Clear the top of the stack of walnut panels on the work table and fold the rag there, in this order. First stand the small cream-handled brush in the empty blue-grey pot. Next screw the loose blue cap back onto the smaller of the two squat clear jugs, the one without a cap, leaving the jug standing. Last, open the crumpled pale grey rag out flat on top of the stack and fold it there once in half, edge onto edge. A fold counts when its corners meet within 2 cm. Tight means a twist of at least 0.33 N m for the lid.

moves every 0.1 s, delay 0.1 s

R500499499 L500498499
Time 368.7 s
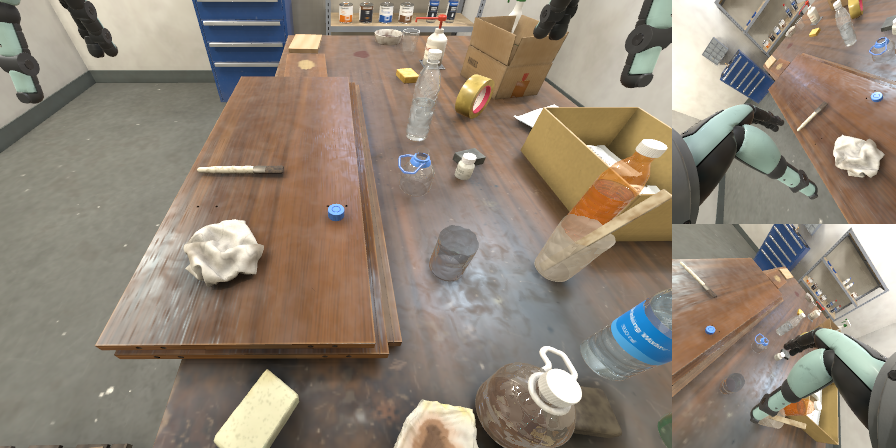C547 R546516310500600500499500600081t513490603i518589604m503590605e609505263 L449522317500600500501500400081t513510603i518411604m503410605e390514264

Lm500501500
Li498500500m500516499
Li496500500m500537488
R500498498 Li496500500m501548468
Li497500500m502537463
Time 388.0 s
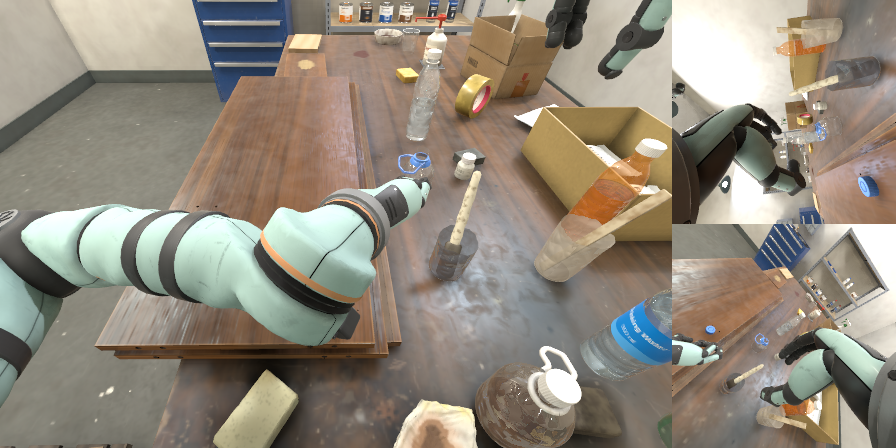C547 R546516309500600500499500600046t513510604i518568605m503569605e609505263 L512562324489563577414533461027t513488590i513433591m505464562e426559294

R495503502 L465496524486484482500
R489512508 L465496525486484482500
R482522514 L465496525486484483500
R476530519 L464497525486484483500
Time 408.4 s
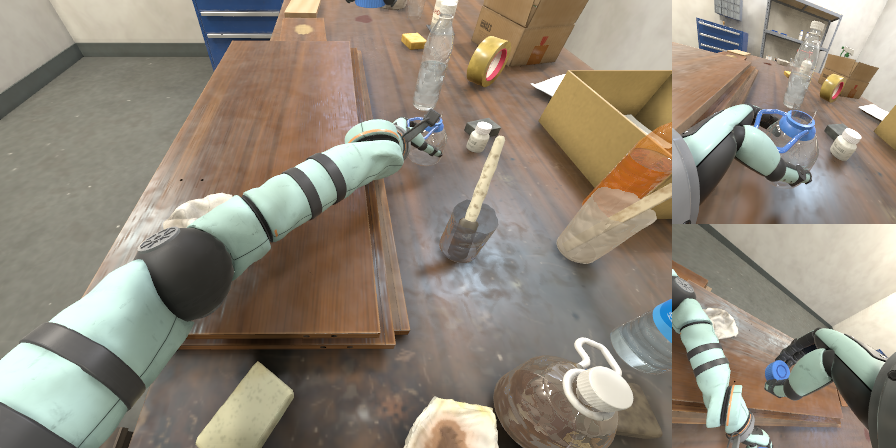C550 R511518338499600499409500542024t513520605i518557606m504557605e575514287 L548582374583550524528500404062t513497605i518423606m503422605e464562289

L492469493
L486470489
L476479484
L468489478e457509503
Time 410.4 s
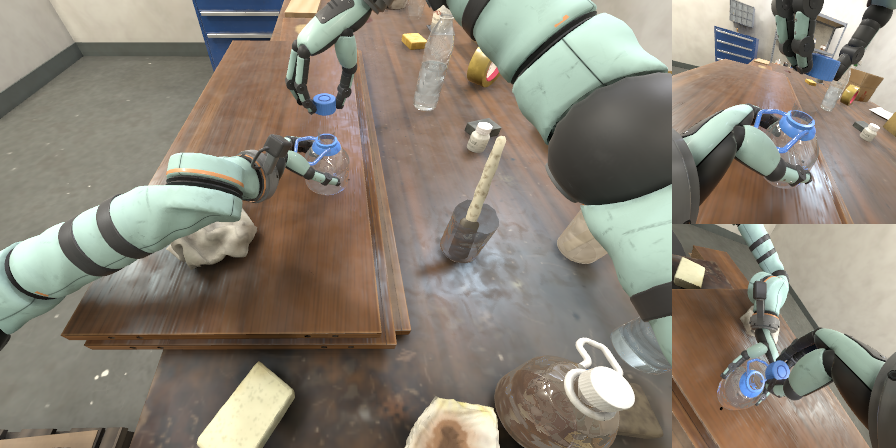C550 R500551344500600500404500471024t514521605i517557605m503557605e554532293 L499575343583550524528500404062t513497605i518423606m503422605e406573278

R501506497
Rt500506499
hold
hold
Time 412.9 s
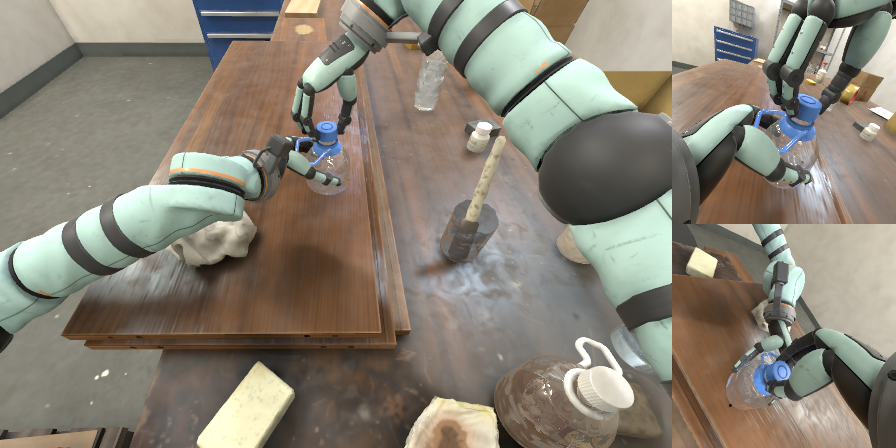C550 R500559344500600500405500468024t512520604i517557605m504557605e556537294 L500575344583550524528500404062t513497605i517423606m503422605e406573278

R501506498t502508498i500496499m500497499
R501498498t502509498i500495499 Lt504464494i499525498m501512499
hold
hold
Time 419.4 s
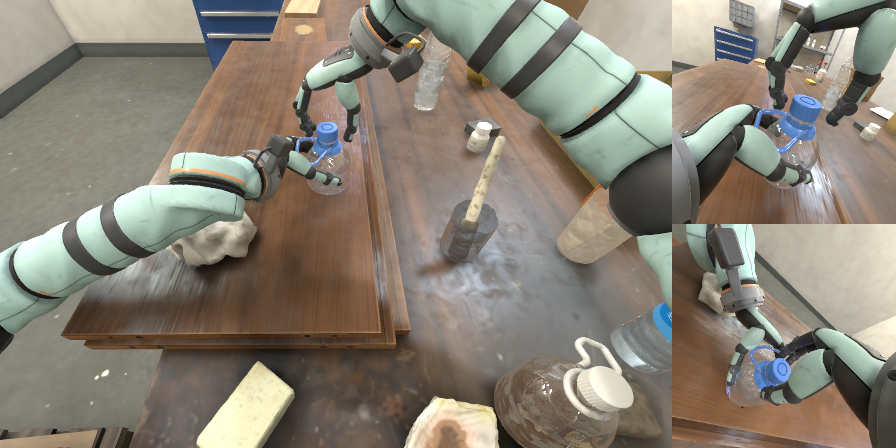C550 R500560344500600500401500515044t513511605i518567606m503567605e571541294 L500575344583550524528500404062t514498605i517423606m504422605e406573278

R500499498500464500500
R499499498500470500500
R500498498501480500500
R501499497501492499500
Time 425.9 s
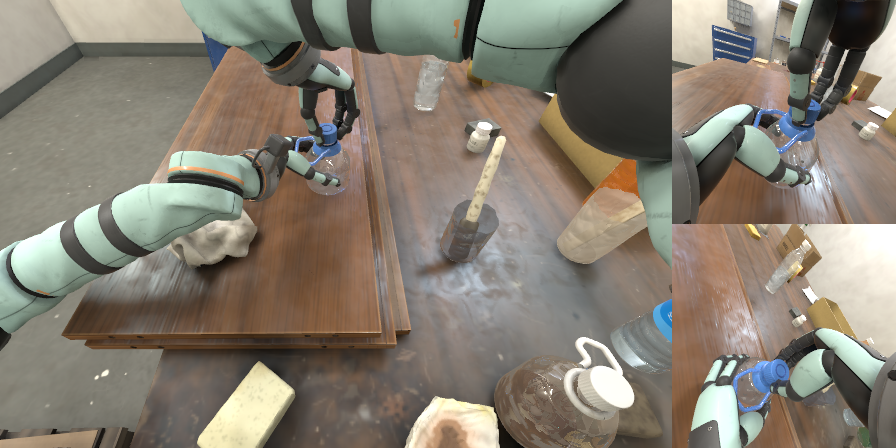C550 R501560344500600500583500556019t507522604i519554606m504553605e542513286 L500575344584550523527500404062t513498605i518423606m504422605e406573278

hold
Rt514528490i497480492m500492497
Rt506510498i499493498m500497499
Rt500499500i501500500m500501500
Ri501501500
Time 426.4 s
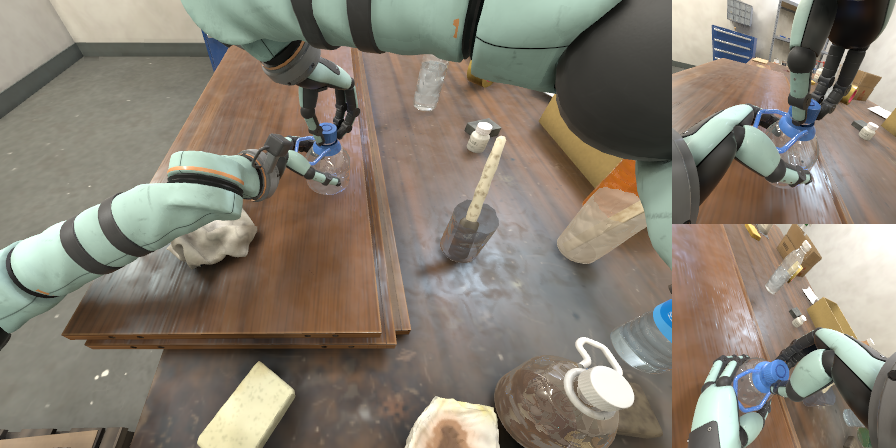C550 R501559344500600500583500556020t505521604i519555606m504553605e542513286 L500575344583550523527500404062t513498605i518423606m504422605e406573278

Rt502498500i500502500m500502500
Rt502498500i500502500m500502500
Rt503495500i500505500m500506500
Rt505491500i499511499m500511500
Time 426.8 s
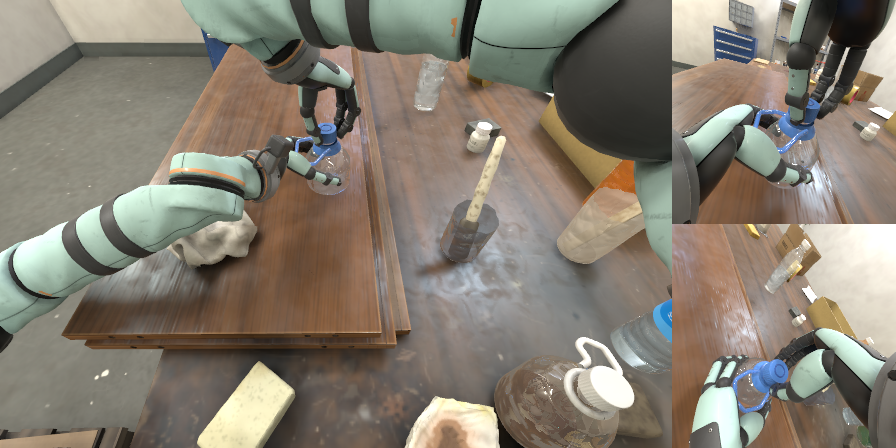C550 R501559344500600500583500555025t506519604i520558606m504556605e541513286 L500575344583550524528500404062t514498605i517423606m504422605e406573278

Rt505491500i498512499m500512500
Ri498508499
Rt502497500i499503500
hold
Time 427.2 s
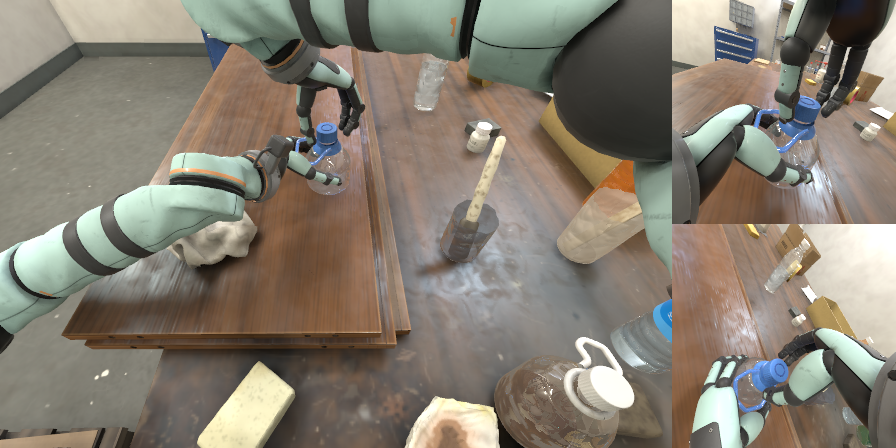C550 R501559344500600500583500555046t511510604i518569605m504568605e541513286 L500575344583550524528500404062t514498605i517423606m504422605e407573278

Rt501500500i500499500
Ri500499500
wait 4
R501497499
R501490499
R501482498
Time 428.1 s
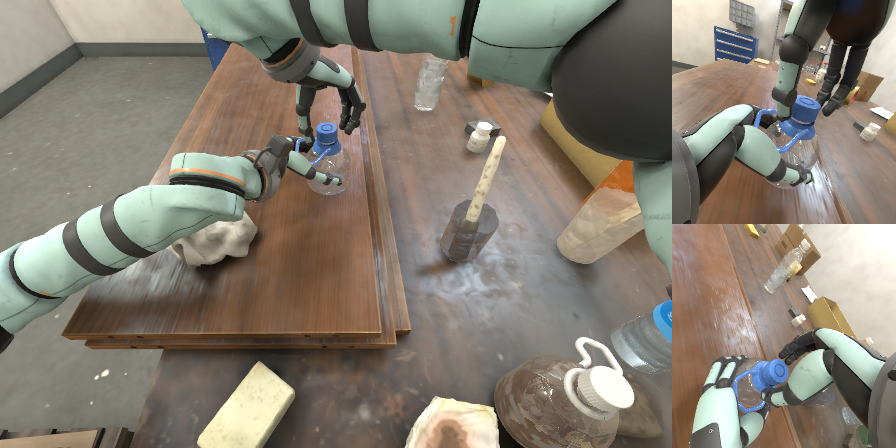C550 R501558344500600500584500555046t512510604i518569605m504569605e541512285 L500575344583550524528500404062t514498605i517423606m504422605e406573278

R501474497500499500500
R502468497500497500500
R504468494500489500500
R507472492500482500500
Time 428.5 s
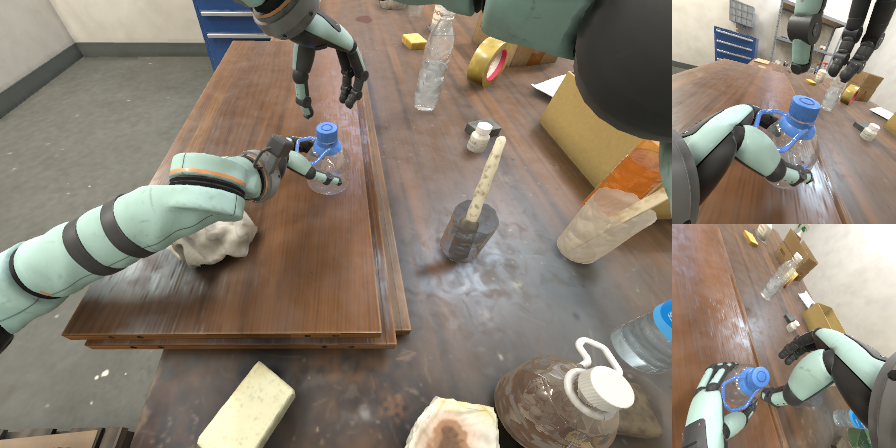C550 R501545343500600500579500562046t512510604i518569605m504569605e543507283 L500575344583550524528500404062t514498605i517423606m504422605e407573278

R509474491500479500500
R508478490500480500500
R505486493500488500500
R502494497500496500500 Lt501463494
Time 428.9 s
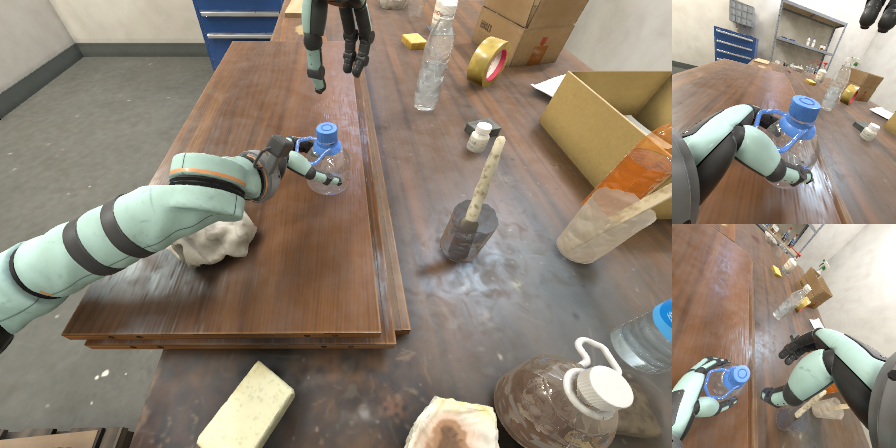C550 R504537340500600500559500580046t512510604i518569605m504569605e554502282 L500575344583550524528500404062t514498605i517423606m504422605e406574278

R500499499
hold
hold
hold
R504489495500490500500 L501491499
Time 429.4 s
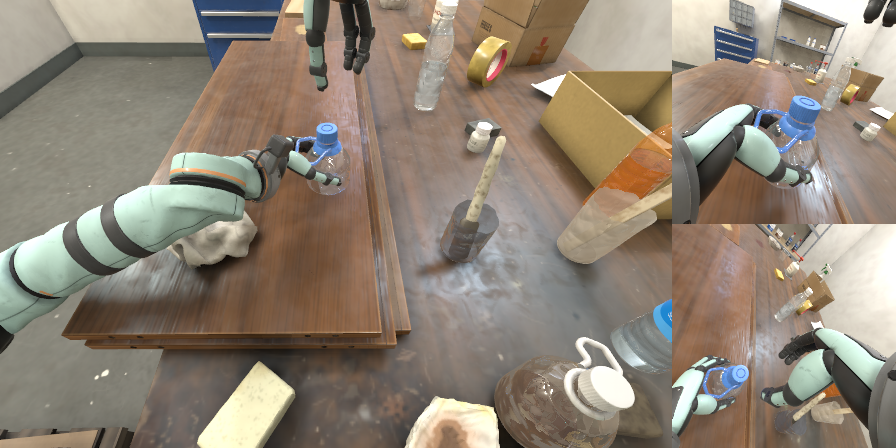C550 R504537340500600500559500581046t512510604i518569605m504569605e554502282 L500575344583550524528500404062t513498605i517423606m504422605e406573278

R506480491500481500500 L502485500
R508476489500478501500e525504503 L511482504
R508477489500478501500e524509505 L521484511
R508478491499478500500e520507503 L529490517
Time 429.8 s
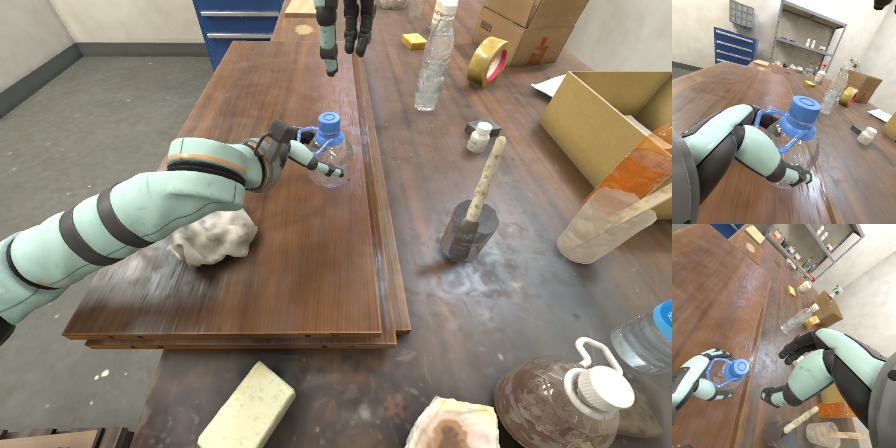C550 R506529337500600500534500594046t512510604i518569605m504569605e565503283 L503569346583550524528500404062t513498605i517423606m504422605e411570282

R508478491499479500500 L534496520
R506481491500482500500 L536498520
R504485493500486500500 L536498521
R502491496500492500500 L536499521
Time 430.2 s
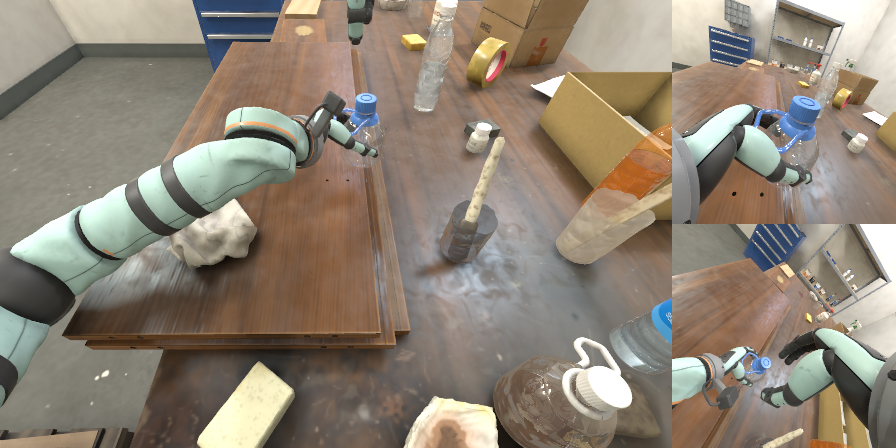C550 R508521333500600500505500600046t512510604i518569605m504569605e572504282 L518568355583550524528499404062t513498605i517423606m504422605e428568289

R501496498 L536499521e541490510
L535498521e542487508
L535499520e544487504
L534500519
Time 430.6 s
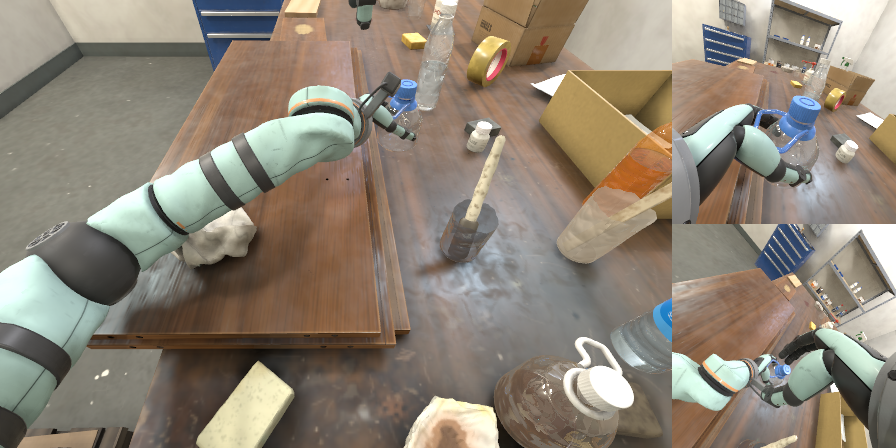C550 R509519333500600500501500600046t512510604i518569605m504569605e572504282 L534568365583550523527499404062t513498605i517423606m504422605e446562292

L531503518
L524510514
L516516509
L508519504
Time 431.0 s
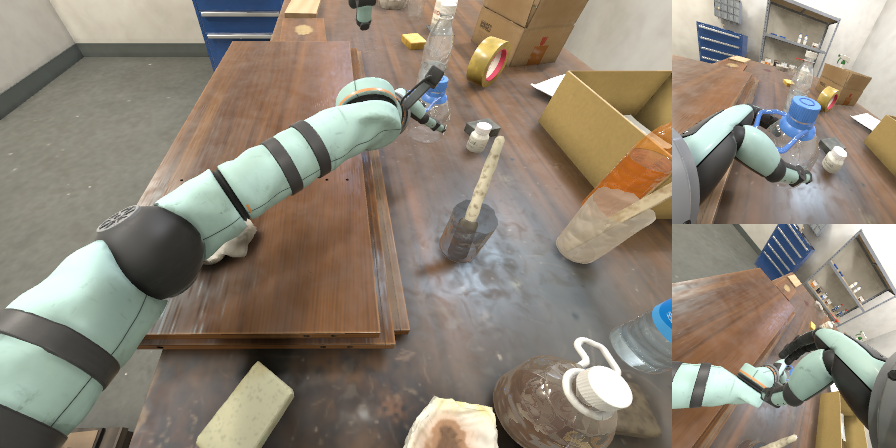C550 R509519333500600500501500600046t512510604i518569605m504569605e572504282 L546572373583550523527499404062t513498605i517423606m504422605e462559290

L503520500
L500520498
L499519498
L499516498
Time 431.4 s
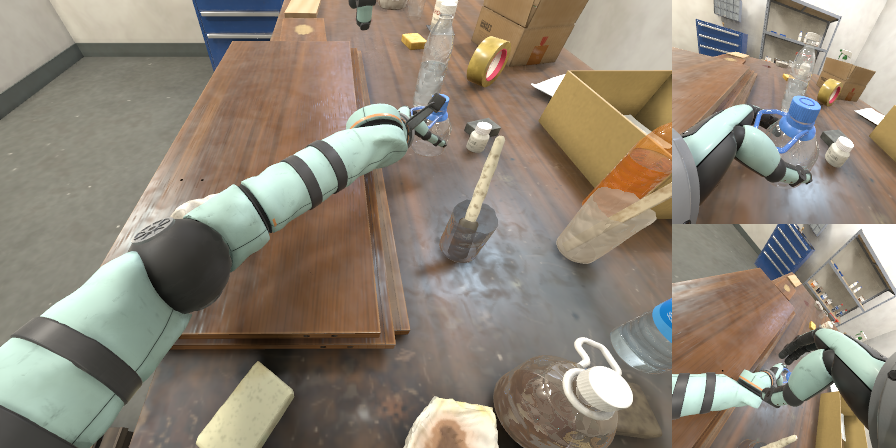C550 R509519333500600500501500600046t512510604i518569605m504569605e572504282 L548581374583550524528500404062t513498605i517423606m504422605e466563288

L499512498
L499506498
L498502497
L499500497
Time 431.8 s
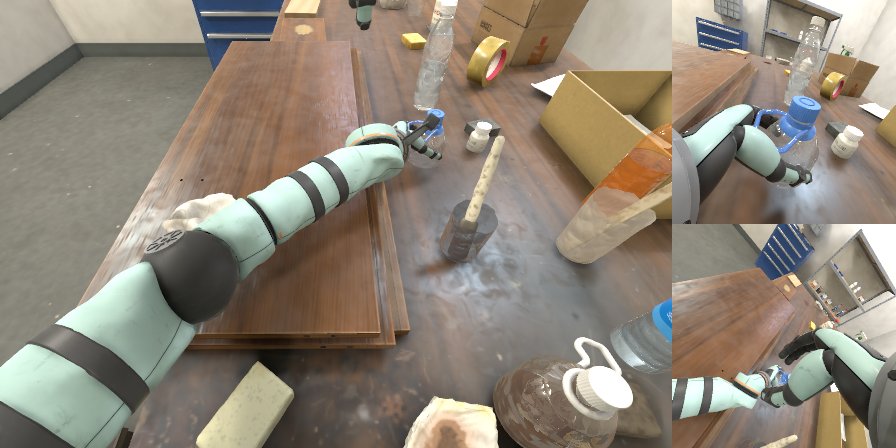C550 R509519333500600500501500600046t512510604i518569605m504569605e572504282 L548587374583550524528500404062t513498605i517423606m504422605e466565288

hold
hold
hold
hold
R499499499 L498498496
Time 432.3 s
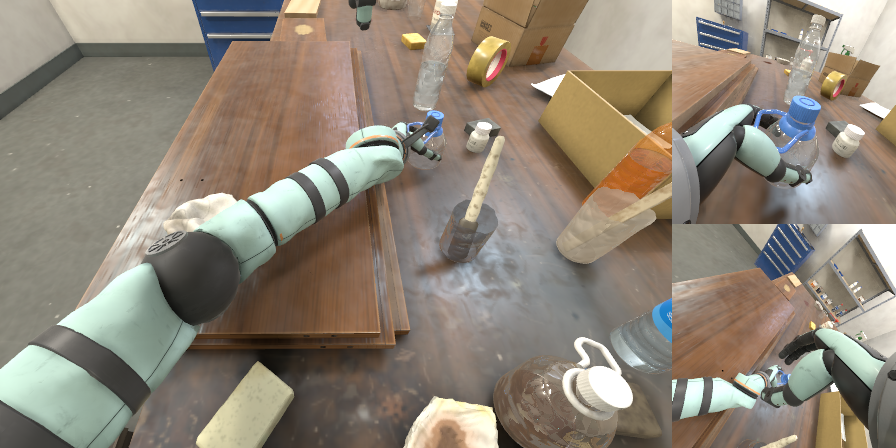C550 R509519333500600500501500600046t512510604i518569605m504569605e572504282 L548587374583550524528500404062t513498605i517423606m504422605e467565288

R498499499 L497498496
L497498497
hold
hold
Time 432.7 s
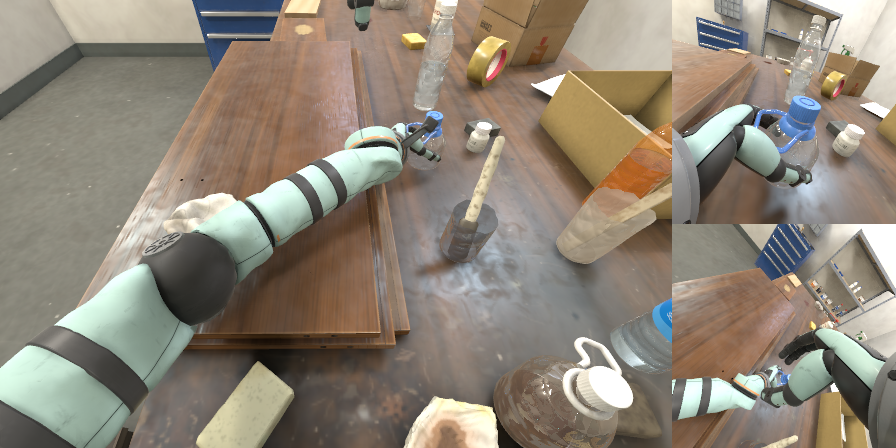C550 R508520333500600500501500600046t512510604i518569605m504569605e572504282 L548587374583550524528500404062t513498605i517423606m504422605e466565288

Lt502469496i500522499m500510499
Lt500487500i500509500m500504499
Lt500501500i500499500m500499500
Lt500501500
Lt500501500i500498500m500498500
Lt500501500i500498500m500498500
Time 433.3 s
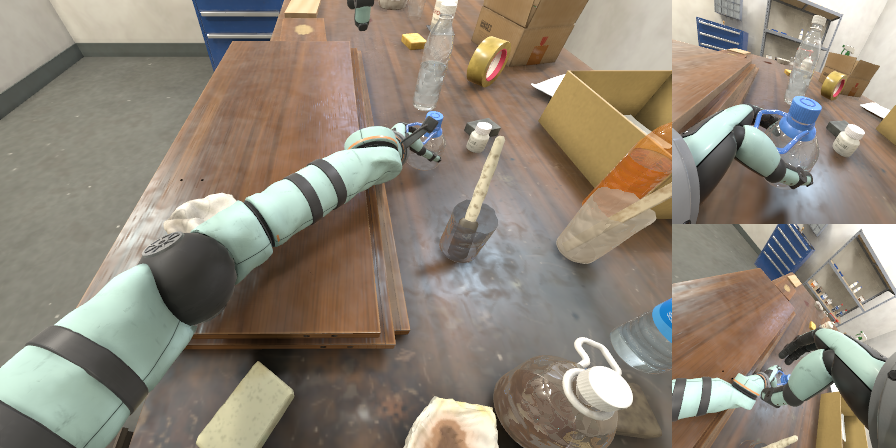C550 R508520333500600500501500600046t512510604i518569605m504569605e572504282 L548587374583550524528500404067t513501604i518421605m504421605e465565288

Lt500504500i500495500m500495500
Lt500510499i500491499m500491500
Li500492499m500492500
L499498497i500495499
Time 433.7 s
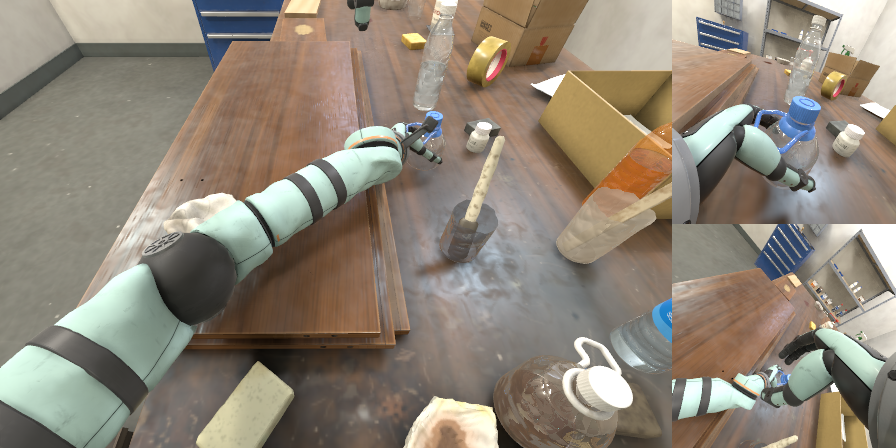C550 R508520333500600500501500600046t512510604i518569605m504569605e572504282 L548587374583550524528500404081t513509604i518413605m504413605e465565288

Lm500498500
hold
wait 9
L494494496
L488489494
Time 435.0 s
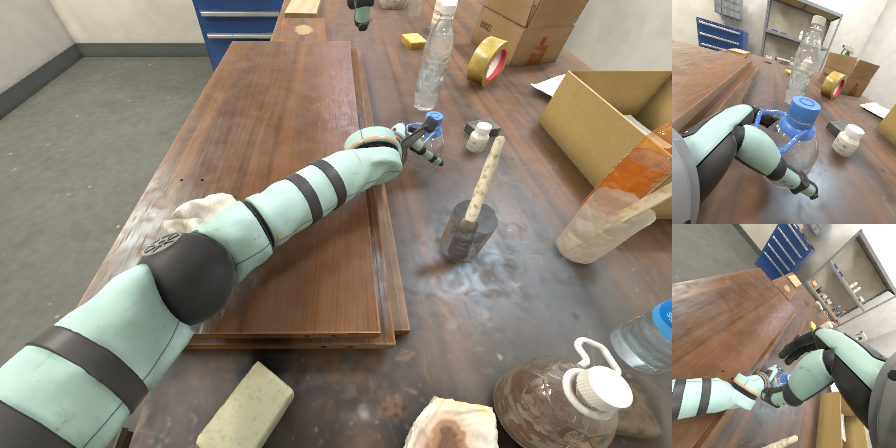C550 R508520333500600500501500600046t512510604i518569605m504569605e572504282 L548587374583550524528500404081t513511603i518411604m504411605e464566288

L483485493e477500506
L479482492e472498506
L476480491
R499498498 L473479490
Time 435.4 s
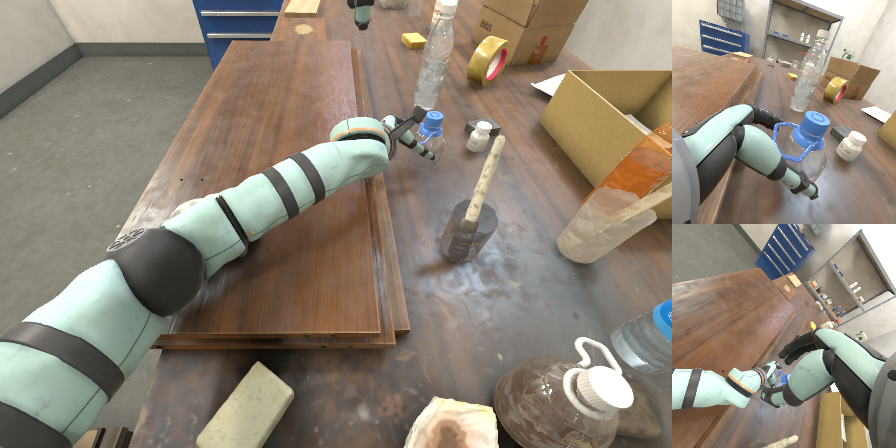C550 R508519333500600500501500600046t512510604i518569605m504569605e572504282 L540580371583550525528500404081t513511603i518411604m504411605e451566290

L467479489499502502500
L461480489499503504500
L456481488499503505500e457488499
L455482487498503505500
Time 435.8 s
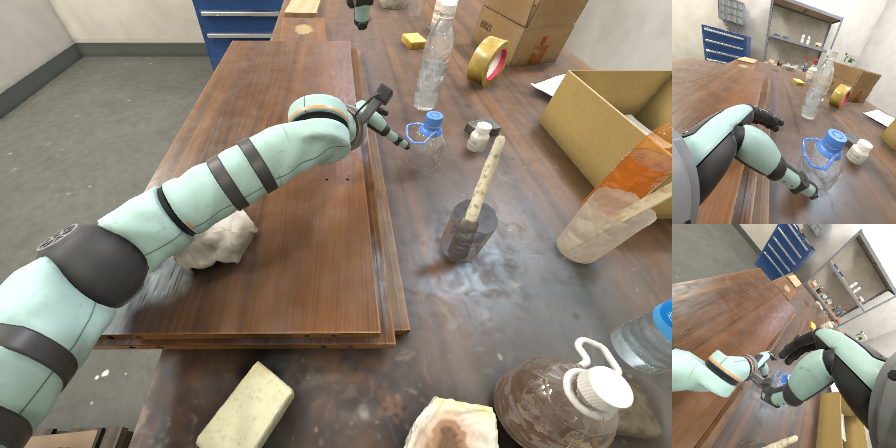C550 R508519333500600500501500600046t512510604i518569605m504569605e572504282 L524572367581553523526501404081t513511603i518411604m504411605e433564291

L469487490498503504500
hold
hold
L501498499500500500500
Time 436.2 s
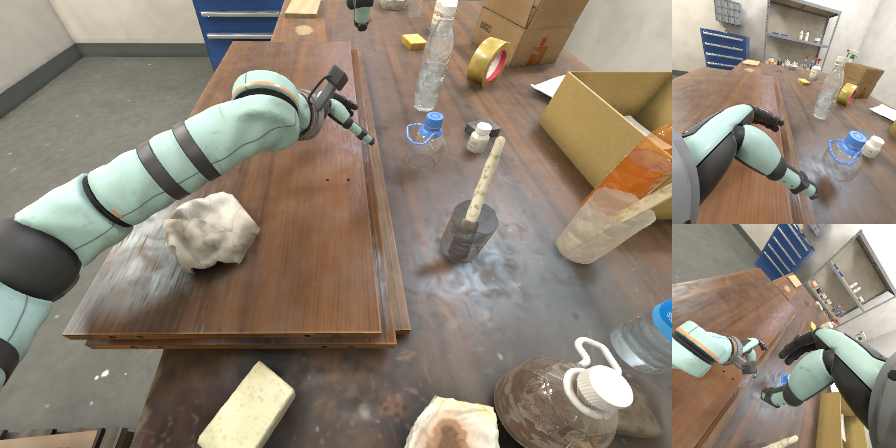C550 R508520333500600500501500600046t512510604i518569605m504569605e572504283 L514568364580557520524500403081t513511603i518411604m504411605e426561290

hold
Rt500502500i500498500m500498500 L498498498t500494502i500502501m500501500
Rt500506500i500495500m500495500 L483492495500501502500t500488501i500507501m500507500
Ri500495500 L464485490499502505500t500484501i500512501m500512500
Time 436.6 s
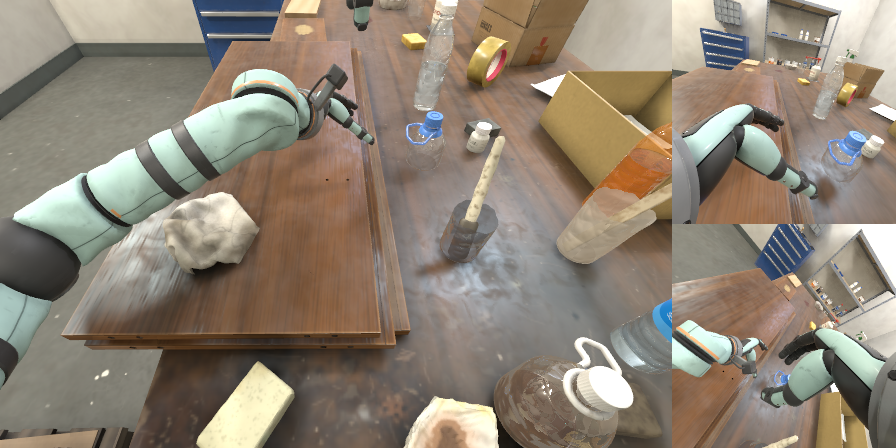C550 R508520333500600500501500600044t512511604i518568605m504568605e572504282 L512568364579558519524500403081t513508604i518412605m504411605e423560289

Ri500495500m500495500 L455482487498503506500i500512500m500512500
Rt500504500i500495500m500495500 L453482486498504506500t500490500i500511500m500512500
L454485483499505508500t500489500i500511500m500512500
R500499499t500503500 L454487480499505511500t500487500i500512500m500512500
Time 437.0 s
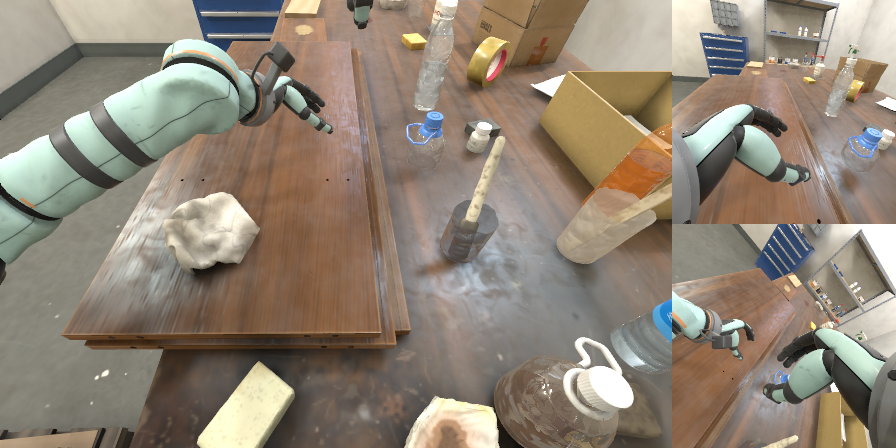C550 R508520333500600500501500600032t512516604i518561605m504561605e572504282 L492561359574565515519501402054t513493605i518427605m504426605e406554283

R494505495500499500500t501505499i500497499m500498499 L456491476499506514500i500511500m500512500e468479480
R485512491500498500500t500499500i500499500m499500500 L458495473499508516500t500497500i500505500m500505500
R476519487500496500500t500502500i500498500m500499500 L459497471499509517500t500497500i500504500m500505500
R470524484500495500500t501509499i500494499m500496499 L460498469500509518500t500495499i500505499m500502499
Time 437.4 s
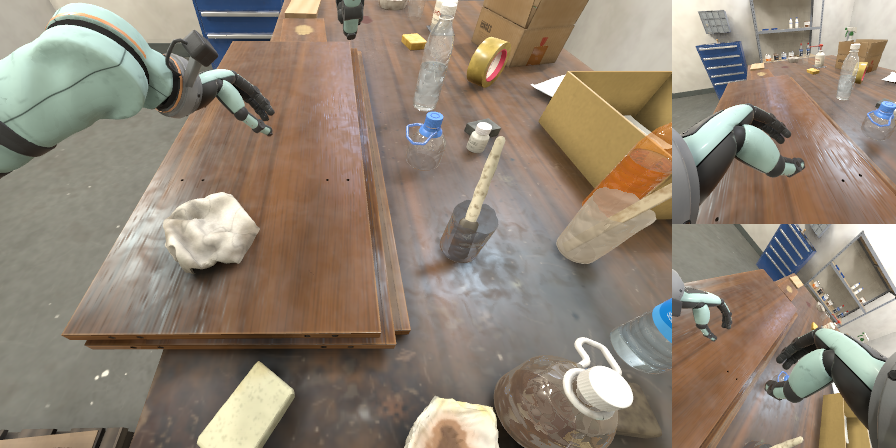C550 R503524331500600500498500600027t513519604i518559605m504560605e569506284 L472559348560580508509504400032t513483605i518438606m504438605e391545273

R467527483500495501500t500500501i500501500m500499500 L461499469500509519500t499500500i500502500m500501500
R467527483499495501500m500501501 L461499469499509519500t500496499i500504499m500502499
R468527483499495500500i500504501m500502501 L461499469499509519500t500501500i500499500m500501500
R468527483500495500500t500498500 L461499469499509519500
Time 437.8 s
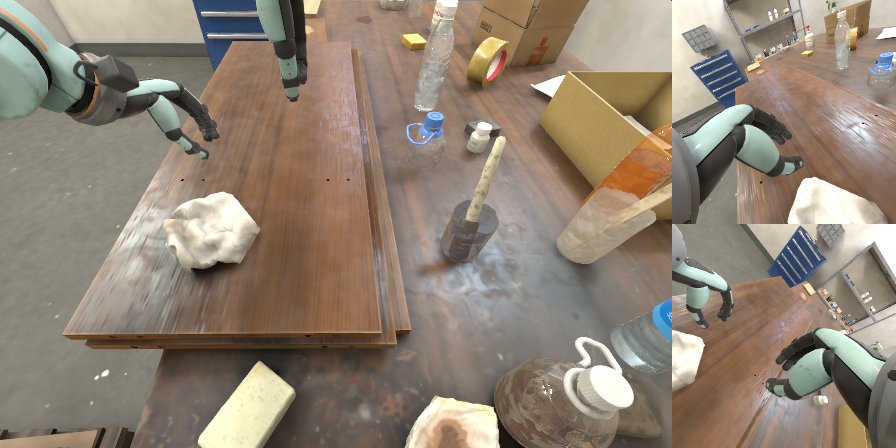C550 R488536324500600499491501600026t513520605i518559605m504559605e561510287 L454560335537593503495505400026t513480604i518442605m504440605e381538260

R469527482500495501500m500501500e478519507 L461499468499509519500
R470527483500495501500 L462499469500509519500
R473527485500496501500 L468499473500508516500
R477527488500496500500 L474499478499506513500
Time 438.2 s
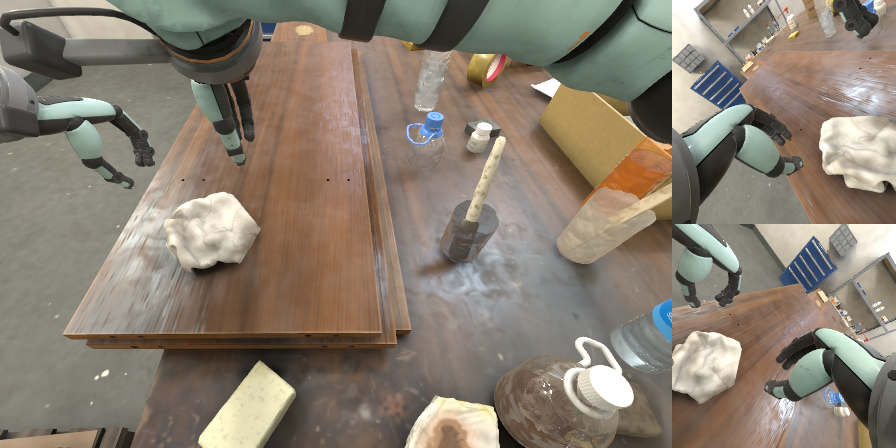C550 R474550317500600499483501599028t513519604i518560605m504560606e551516289 L436561322510600501481503402027t513481604i518441605m504440605e375531245

R486528492 L485499487499503508500
R493528495500499501500 L495499495499501503500
R498524497500499501500
R501518499
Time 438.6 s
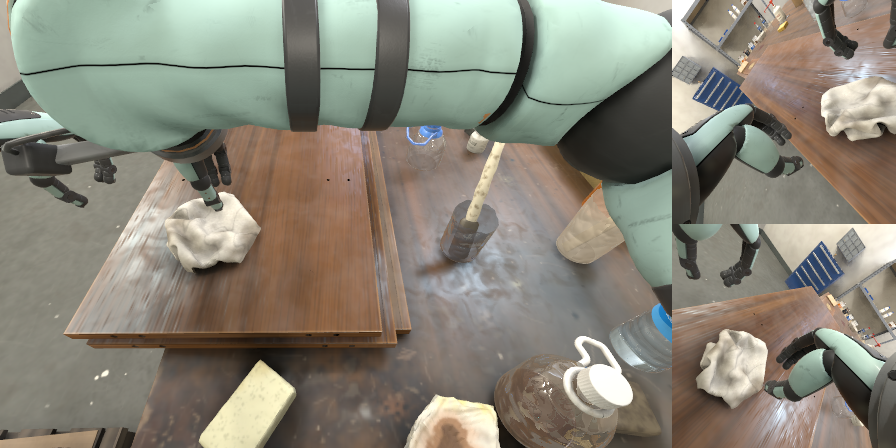C550 R468563314500600499480501598028t513519604i518560605m504560606e548523291 L430561317500600500476500403028t513481604i518441605m504440605e374529241

R501509499
R501502498
hold
hold
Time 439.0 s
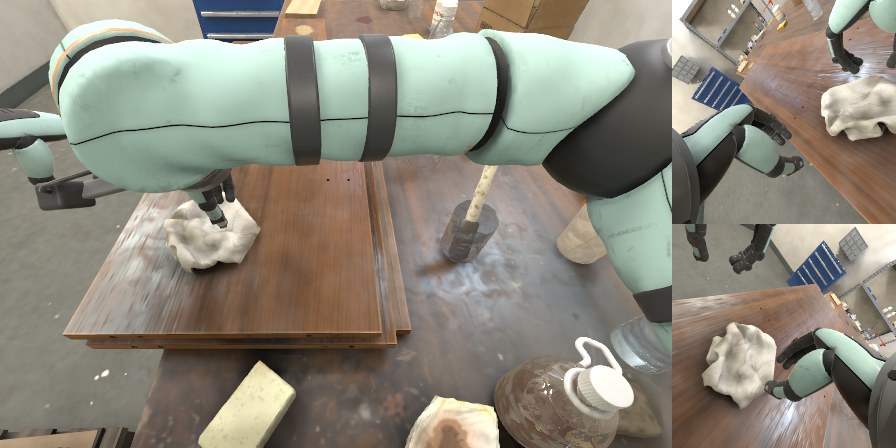C550 R468567314500600500480501598028t513519604i518560605m504560606e548525291 L430561317500600500476500403028t513481604i518441605m504440605e374529241

hold
L501498499
hold
R503498499 L502498500
R503498500 L503498501
hold
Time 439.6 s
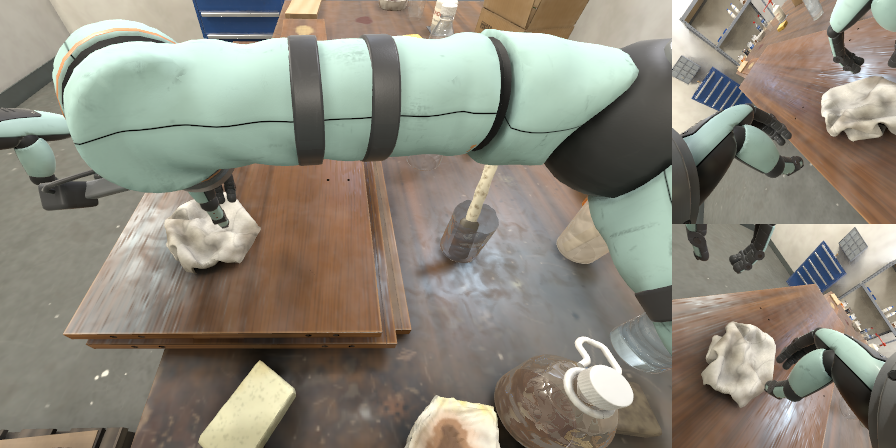C550 R468567314500600500480501598028t513519604i518560605m504560606e549525292 L430561318500600500476500403028t513481604i518441605m504440605e374529242

hold
hold
L501499498
R501500499 L501500499
Re499502499 Le501496502
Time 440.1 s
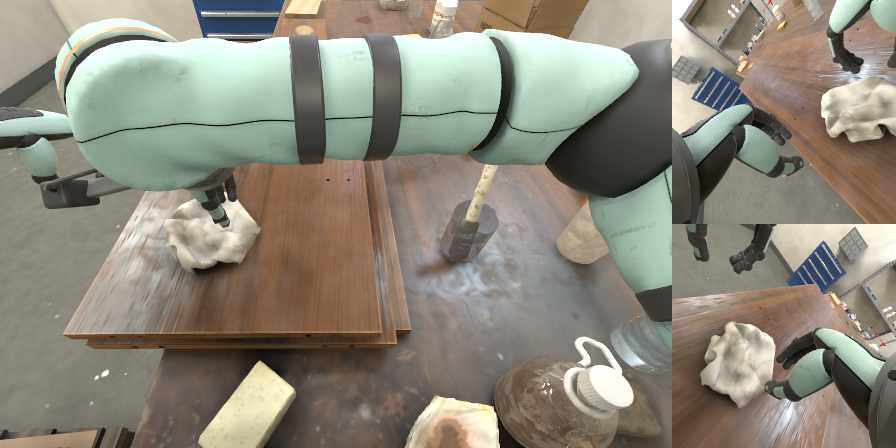C550 R468567315500600500480501598028t513519604i518560605m504560606e549525292 L430561318500600500476500403028t513481604i518441605m504440605e374529242

Re500499497 Le501491501
R501499498e500496495 L501498498e501489500
Re499496494 Le501490501
Re499495493 Le501489501
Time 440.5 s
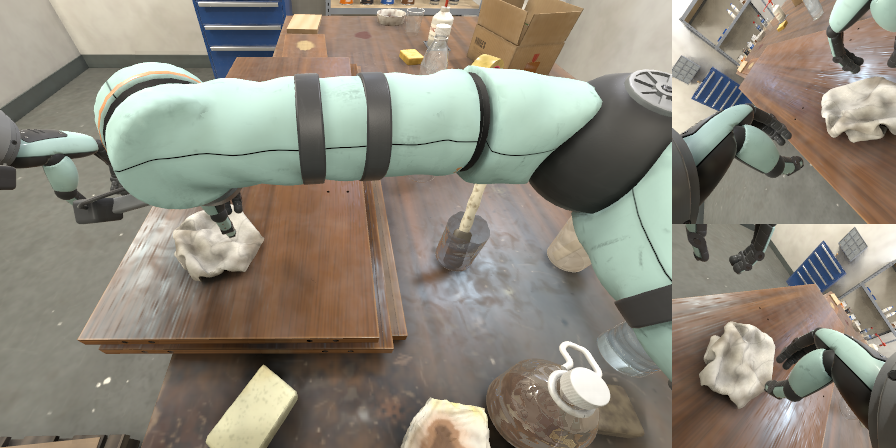C548 R468575319500600500480500598028t513519604i518560605m504560606e548530294 L430569322500600500476500403028t513481604i518441605m504440605e374532245

Re500494493 Le502489501
R501500499e499495494 Le502491501
R501498499e499495494 L501498499e502492501
Re500496495 Le501494500
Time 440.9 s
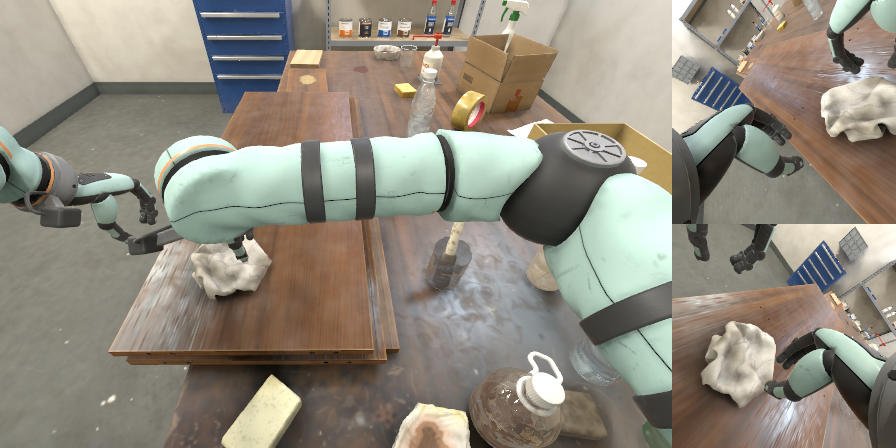C545 R468587326500600499480501598028t513519604i518560605m504560606e548538298 L430581329500600499476500403028t513481604i518441605m504440605e375538251

Re500497496 L501497499e501496501
R501498498 L501498499
R501497499
hold
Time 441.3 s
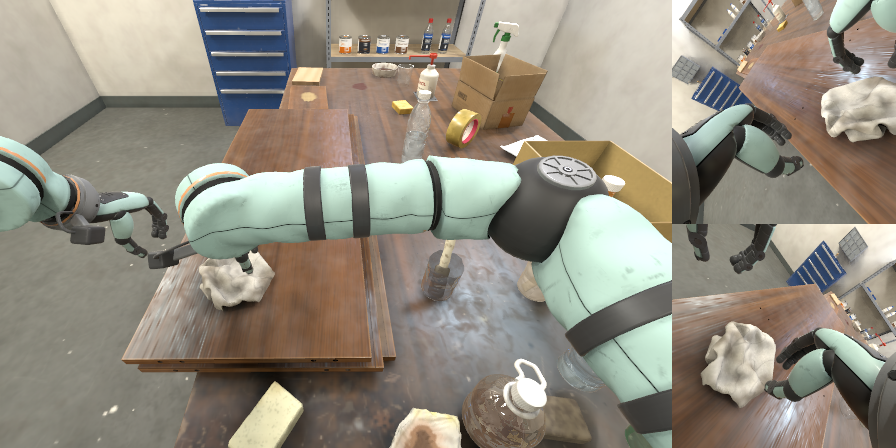C543 R468591329500600499480501598028t513519604i518560605m504560606e548542300 L430586332500600500477500403028t513481604i518441605m504440605e375542254

hold
hold
R500506494
R499516489501499500500
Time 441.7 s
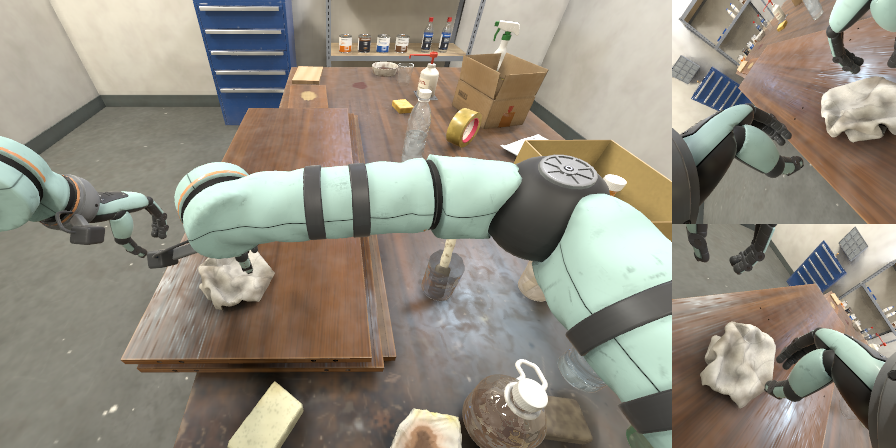C543 R468591328500600500480501598028t513519604i518560605m504560606e548542299 L430585332500600500476500403028t513481604i518441605m504440605e375541254

R498521489
R498522490
R499518493500499501500
R501513497
